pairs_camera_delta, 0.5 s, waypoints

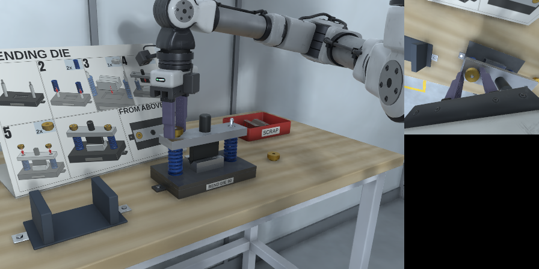R -54 -11 738, -2 95 31, 40 -27 87, 38. Base. Camera 1061, 2 -95 -31

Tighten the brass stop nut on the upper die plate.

position x=+0 y=+0 z=+0 rotation rx=+0.9 ry=-39.2 rz=-12.6 grip=-22
